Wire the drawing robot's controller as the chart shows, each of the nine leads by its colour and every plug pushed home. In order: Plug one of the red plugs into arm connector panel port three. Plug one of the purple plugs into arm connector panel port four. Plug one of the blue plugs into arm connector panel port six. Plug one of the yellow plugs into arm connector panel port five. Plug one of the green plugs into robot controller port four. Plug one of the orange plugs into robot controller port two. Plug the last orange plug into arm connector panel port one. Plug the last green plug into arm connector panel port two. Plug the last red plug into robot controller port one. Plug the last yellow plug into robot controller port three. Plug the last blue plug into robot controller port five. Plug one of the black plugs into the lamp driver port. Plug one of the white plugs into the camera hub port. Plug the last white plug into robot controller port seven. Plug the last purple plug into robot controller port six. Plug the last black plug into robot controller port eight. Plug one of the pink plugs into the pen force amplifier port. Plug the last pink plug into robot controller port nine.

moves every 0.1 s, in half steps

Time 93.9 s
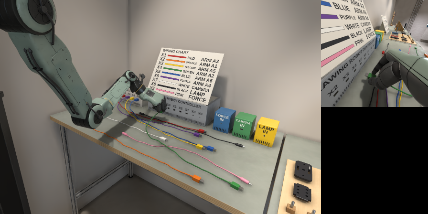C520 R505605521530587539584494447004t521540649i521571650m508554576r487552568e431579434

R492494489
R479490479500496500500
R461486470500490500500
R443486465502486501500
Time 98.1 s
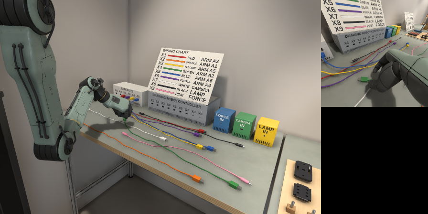C520 R453609505504586550600500491016t520531649i520581650m508552589r487548579e415591396

R496504471
R500506482
hold
hold
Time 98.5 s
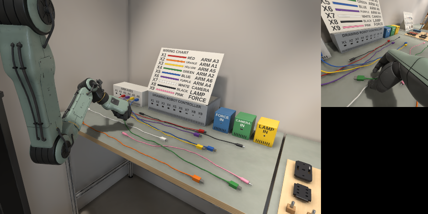C520 R453609502504586550600500491016t520531649i520581650m508552589r487548579e414592391

hold
hold
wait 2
R499504515500490500500t500502500i500498501
R500508531500480500500t500505499i500498500m500500499
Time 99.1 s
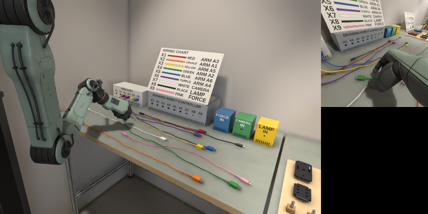C520 R453610503503586550600501494015t520532649i520581650m508552589r487548579e414592392

R504512542500470500500t500501500i500499500m500501500
R503514548500466500500
R502520537500474500500m500500501
R502522519501486498500
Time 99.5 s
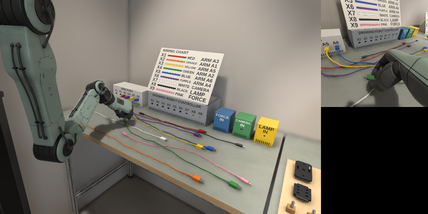C520 R453614512492587549599501515014t520533649i520580650m508553589r487548579e415591395

R501522507
R499518502
R500510500
hold
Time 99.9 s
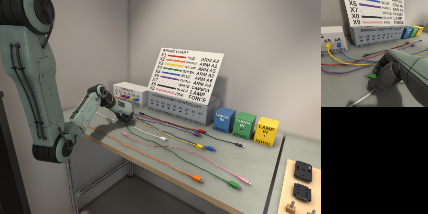C520 R453617513491587549598500517014t520533649i520580650m508552590r487548579e415591394

hold
Rt499502500i500498500
Rt499506500i500495500
hold
Rt499506500i500495500
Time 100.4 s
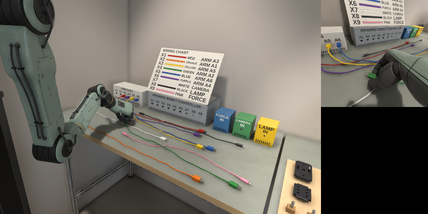C520 R453617513491587549598500517009t520536649i521576650m508552590r487548579e415591394

Rt499506499i501495500
Rt499506499i501495500
Rt499506499i501495500
Rt499507498i501494498m500500499r500500499
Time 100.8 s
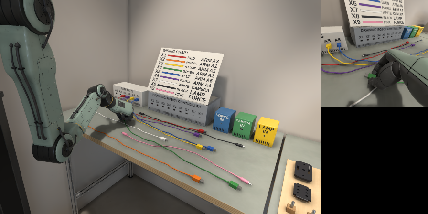C520 R453617513491587549598500517004t521539649i521572651m508552590r487548579e415591394

Rt500513496i502488496m500499496r500500497
Rt501519493i503483493r500500496
Rm500500496r500500496
Rt500519494i502483494m500500496r500500497
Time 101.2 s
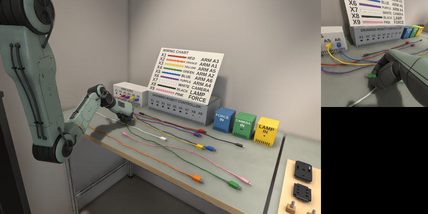C520 R453617513491587549598500517002t521540648i522571650m508552586r487548575e415591394

Rm500500496r500500497
Rm500500496r500500497
Ri503482494m500500496r500501497
R501500498t500518494m500500496r500501497
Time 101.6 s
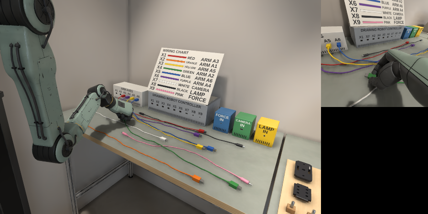C520 R453617513491587549598500517002t521541649i521571650m508552580r487549571e415591394

R501486498
R500468500500504500500t501515496i503485495m500501497r500501497
R502444501500510500500t501509498i502490497
R508426502500516500500t501508498i501492497m500501498r500501498
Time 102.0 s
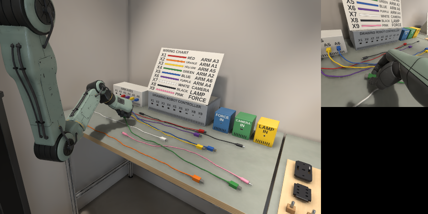C520 R453610513493587550599500514002t520540649i522571650m508553577r487550568e415591396

R521414503500522500500t501510497i501490496m500501499r499502499
R535412506497528501500t502512496i502488496
R556426508497534501500t502514496i502486496r500501500
R576448508498536499500t502515495i502485495
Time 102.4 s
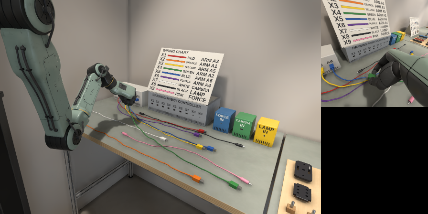C520 R462592514503587550600500493003t520541649i522571650m508554576r486552567e418589411

R593472510498538499500t502517495i502483494
R603490513498538499500t502518494i503482493
R603508513498536499500
R600526514499536497500i503482494
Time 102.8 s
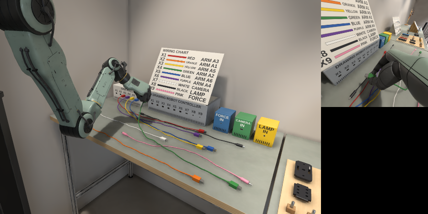C520 R484590516516587546594501466002t520541649i521571650m508554576r486552567e424584425

R594542517501536498500
R584552524501534498500
R570552530499528497500
R556548536499522497500
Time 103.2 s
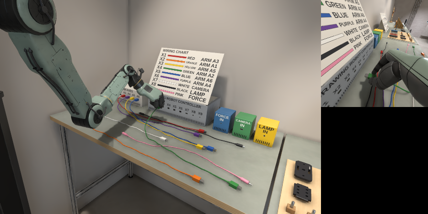C520 R503600521528587540583500444002t520541648i521571650m508554576r486552567e431578435

R540538536500514500500
R526524528500508500500
R512512517
hold
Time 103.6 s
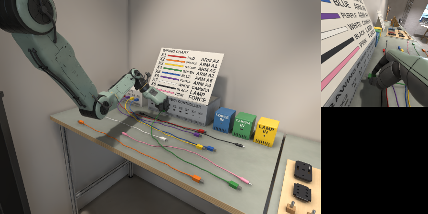C520 R510606527531588537578499437002t520541648i521571650m508554576r486552567e435573443

Rt503515496i503485495
Rt502509498i501490497
Rt502508498i501492497
hold
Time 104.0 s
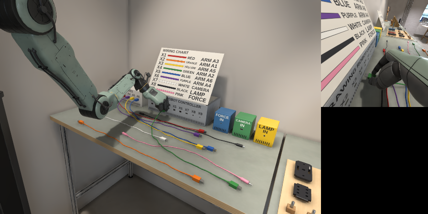C520 R510606527531587538578499438003t521540649i521571650m508554576r486552567e435573443

hold
hold
R505498503
R507498508
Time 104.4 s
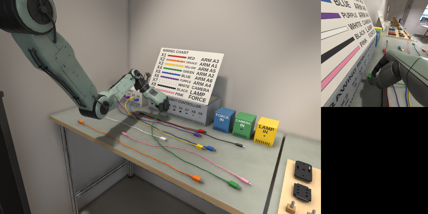C520 R510606528531587538578499438003t521540649i521571650m508554576r486552567e435573443

R508498511501498498500
R509498509
R508500506t501507498i501492498
R504500504m500500501r500499501
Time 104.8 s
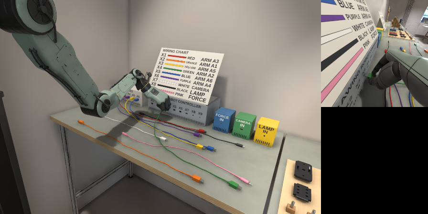C520 R512606530531587538579499438003t521540649i521572650m508554576r486552567e436571445

R504498504
R504498506
R504500506500502500500
R502500505
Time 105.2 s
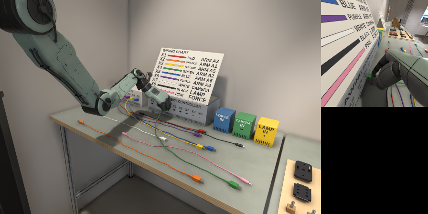C520 R513606531531587538578499438004t521540649i521571650m508554576r486551568e437570446

R501500503500502500500
Rt502509498i501491498
Rt502511497i502490497
Rt502512497i502488496
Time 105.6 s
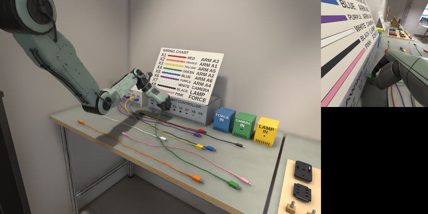C520 R513606531532587538578499437003t520540649i521571650m508554576r486551568e437570447

Rt503516495i503484494
Rt504526491i504475490
R501500503t505531488i506470487
Rt505531487
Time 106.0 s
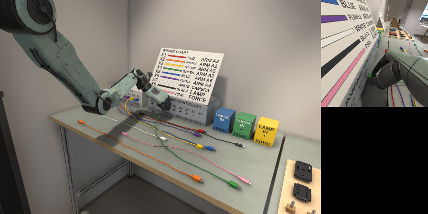C520 R513606531532587538578499437002t520541649i521571650m508554576r486551568e437570447

R503500504500502500500i506470486
R504502506500506500500m500500499r500501499
R504502511500508500500
R506502514500508500500
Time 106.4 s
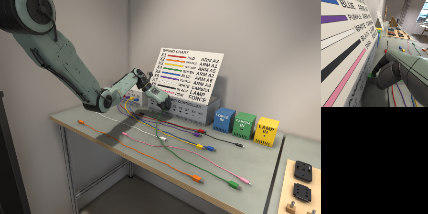C520 R513606532533587536575499434002t520542648i521571650m508554576r486552567e438568449

R506502514500510500500
R505500516500510500500
R507502517500508500500
R506502519500506500500
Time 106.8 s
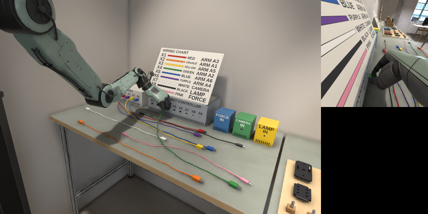C520 R513606533536587533570498429001t518543648i521572650m508554576r486552567e439564454

R505504521502506501500
R505504521502506501500t508528489
R504502520
R504502520501500498500t506528489
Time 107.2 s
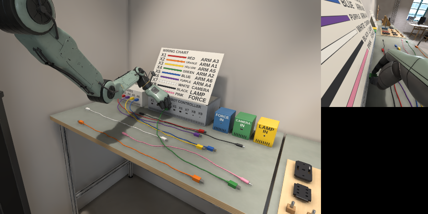C520 R514606534537587532567499426000t517544647i521573650m508554576r486552567e440561457

hold
hold
hold
R501502507t505520492i504474490
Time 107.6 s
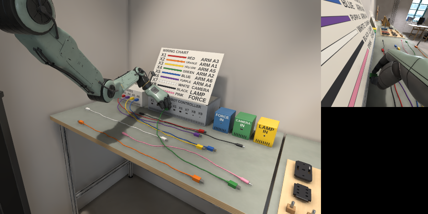C520 R514606535538587531567498425000t516545647i521574651m508554576r486552567e440560457

R496500498502500501500t502507498i502491498
R496500498t499500500i500501500
Rt499500500
hold
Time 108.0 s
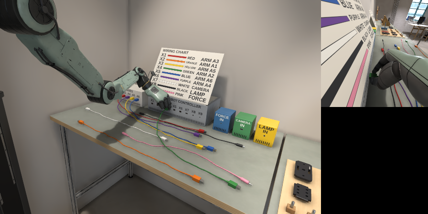C520 R513606535537587532566499425003t516544648i521577651m508554576r486552567e439561456

Rt500499500i500500499
Rt500497499i500502499
Rt501493500i499504499m500499503r500498503
Rt502493501m500499505r500497507
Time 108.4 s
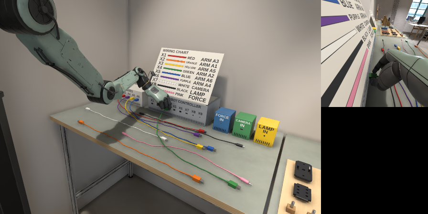C520 R513606535537587532567499425007t516540647i521579650m508554576r486551568e439561456

R497492496500498500500t503494501m500500507r500497508
R495480491t502494501i500501500m500500504r500499507
R490468484500494500500m500497505r500500505
R481458475500488500500m500498505r500500504
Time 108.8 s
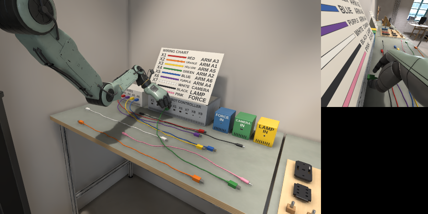C520 R512602533536587533569499427015t519533648i520581650m509552583r487549577e438564453

R474454467500484500500t501499500
R463460466500478500500m499500502
R453470464500474500500i500499500m499501502
R447478463500470500500
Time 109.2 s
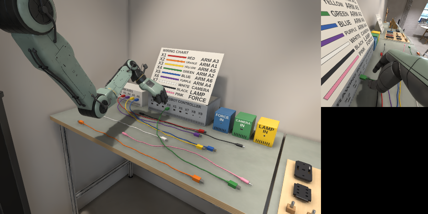C520 R504593525530587538579499439015t519532648i520581650m508551587r487549580e433574442

R429488463500464500500m500501502
R414500462500458500500m500501502
R403508461500452500500
R395510459500450500500
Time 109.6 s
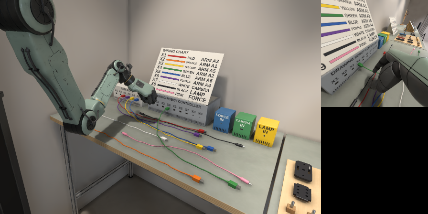C520 R485592517517587546594499467016t519532648i520581650m508552589r487549580e424584424

R392512460502450501500
R392514462502448501500
R392514462499448502500
R392514462499448502500
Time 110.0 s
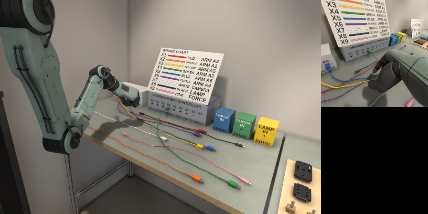C520 R460595509499587549600499505016t519532648i520581650m508552590r487549580e417591402

R392514462501448503500
R391514464501448503500
R391512464501448503500
R391512464501448503500
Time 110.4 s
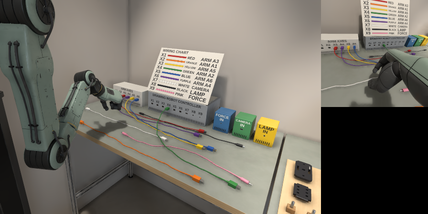C520 R435597500480587545591499542016t519532648i520581650m508552590r487549580e414592383

R394518466501448503500
R400522468501448503500
R414528475501454503500
R434536481501462503500
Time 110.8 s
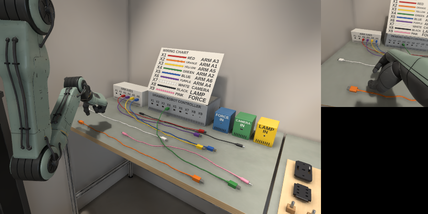C520 R413602493465587535569499572016t519532648i520581650m508552590r487549580e414590370

R457540488500472504500
R478538494500482504500
R492526498501490503500
hold
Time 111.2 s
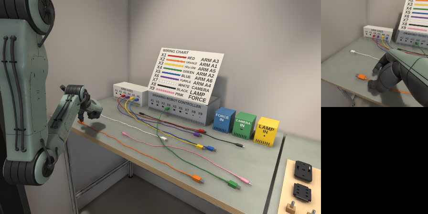C520 R407609491459586529557500582016t519532648i520581650m508552590r487549580e413589366

hold
hold
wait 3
R488504507
R476508517498502499500t500504499i500496499m500500499r500500499
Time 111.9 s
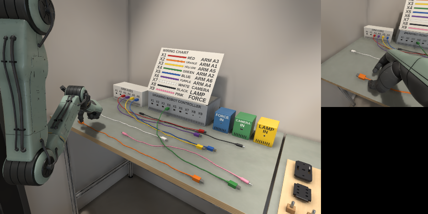C520 R406610492459586529557500582016t519532648i520581650m508552590r487549580e414589366

R465512525498504499500t500501500i500499500m500501500r500500501
R461516530500506500500t500502500i500498500r500499500
R472520522500504500500t501507499i501493499m500500497r500500497
R486522511t500499500i500500501m500499500r500500499
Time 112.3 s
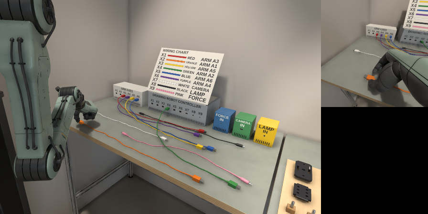C520 R399614497460587530560500580010t520535648i521577650m508553589r487548579e416590372

R496520503t500498501i500502501m500500501r500500501
R500518500
hold
R500504500
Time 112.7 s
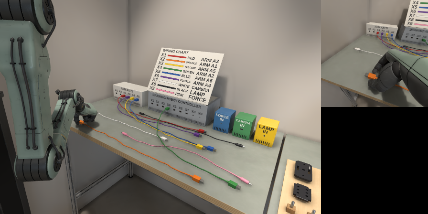C520 R398617498460587530560500580013t520534649i521579651m508553589r487548580e416590371

Rt499499500
Rt499504500i500495500
Rt499505500i500493500
Ri500493500
Rt499506500i501493500
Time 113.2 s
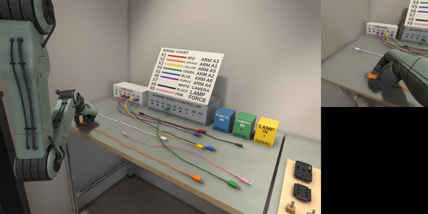C520 R398617497460586530560500580007t521537649i521572651m508553590r487548580e416590371

Rt499506500i501493500
Rt499504499i501498499
Rt499508497i501492497m500500499r500500499
Rt500515495i502486495m500500496r500500497
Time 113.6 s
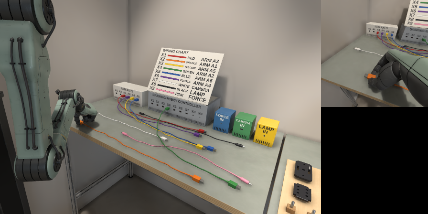C520 R398617498460586530560500580004t521538649i522570650m508553589r487548579e416590371

Rt500520493i503481493r500500496
Rm500500496r500500496
Rt500519494m500500496r500500497
Rm500500496r500500497
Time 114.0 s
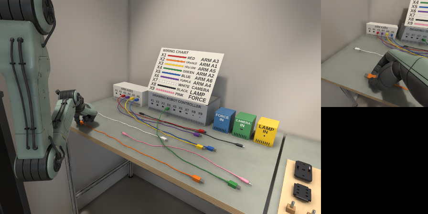C520 R398617498460587530560500580003t521539649i521569650m508553583r487548574e416590371

Rm500500496r500501497
hold
Rm500500496r500501497
R502494501
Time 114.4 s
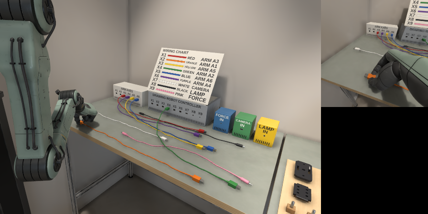C520 R398617498460587530560500580003t521539649i521569650m508553579r486549571e416590371

R502478501500502500500m500500497r500501497
R504454504500506500500t501516495i503484494m500501497
R511434510499512497500t501510498i502490497r500501498
R520420514498522499500r500502499
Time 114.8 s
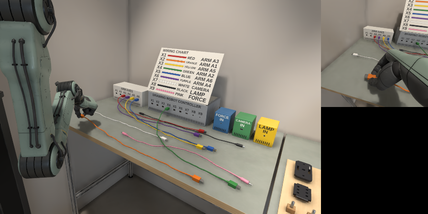C520 R400605499463587533566500575004t520538649i522569650m508554575r486551568e416591375

R532412520500532500500t502512497i502489496
R550418525500538500500t502514496i502487495
R567436526498544499500t502516495i502485494
R583458530498548499500t502517495i502483494
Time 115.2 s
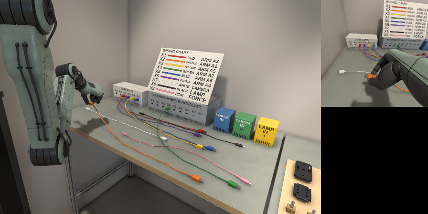C520 R413590505474587542585500552004t520539649i522569650m508554575r486552567e414592390

R596478536498550499500t503519494i503481493
R604490538499550497500
R607496537499550497500
R607500537499550497500
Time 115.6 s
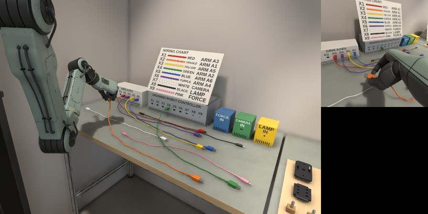C520 R436588513491587548599501517003t520539649i523569650m508554575r486552568e414590405

R608500538499548497500
R608500540501548498500
R608502540501550498500
R606508539499550497500
